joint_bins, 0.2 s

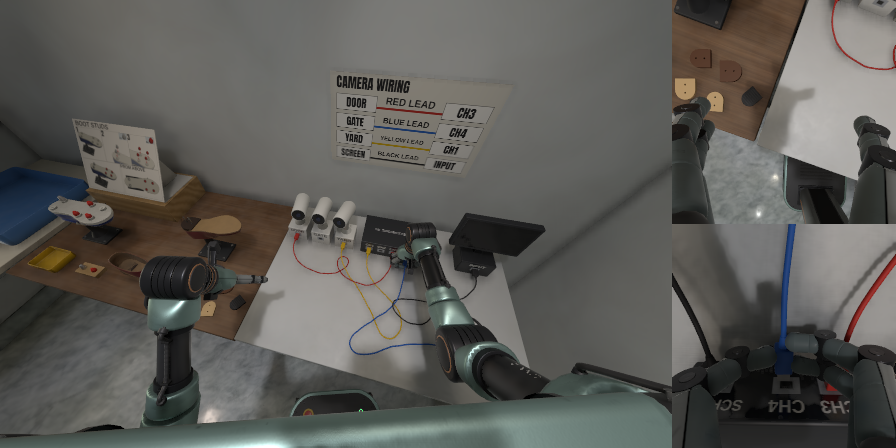R joints 21 5 70 2 -84 -77, 558 -292 31, 12 -6 -99, 25 97 -3, 8, tips 0 -14 129, 12 9 130, -12 13 131. L joints -6 7 138 6 -108 95, 421 249 235, 42 0 -91, 0 -100 0, 126, tips 0 75 145, 12 -74 147, -12 -74 147. Torso joints 807. Base. Camera 131 -4 786, 65 -4 -76, -6 -100 0

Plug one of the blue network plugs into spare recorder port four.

130 130 125 133 130 127 0 128 128 128 128 128 128 128 128 128 128 128 128 128 128 128 255 128 128 128 128 128 128 128 128 128 128 128 128 128
